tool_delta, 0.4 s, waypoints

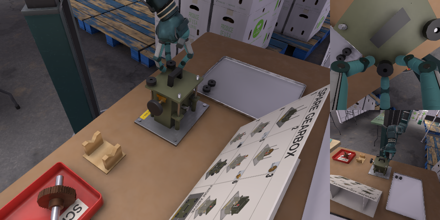R 23 409 623, -1 100 0, -95 0 30, 46, tips 0 -31 152, 28 16 153, -27 15 152. Base. Camera 571, 1 70 71, 100 -1 0

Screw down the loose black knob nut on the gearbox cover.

R501499499500500409499t500500500i500500500m500500500 B500500500
